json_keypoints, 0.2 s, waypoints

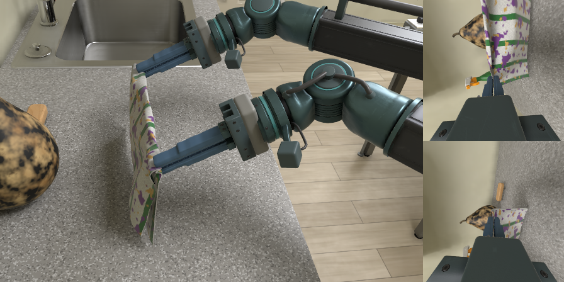R 909 124 154, 57 72 -40, -25 -32 -92, 3. L 714 280 155, 58 71 -40, -25 -31 -92, 2. Camera 457 549 515, 43 -63 -65, -79 -61 6
{"right": {"points": [841.3, 38.1, 202.0, 912.3, 127.9, 164.1, 906.7, 120.7, 143.4]}, "left": {"points": [644.8, 194.9, 202.6, 711.2, 277.0, 144.5, 716.8, 284.0, 165.1]}}

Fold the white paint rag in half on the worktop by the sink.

{"right": {"points": [821.2, 12.1, 189.9, 888.2, 97.2, 137.3, 881.9, 89.2, 120.1]}, "left": {"points": [624.8, 170.0, 190.7, 686.5, 246.5, 121.2, 692.9, 254.4, 138.4]}}
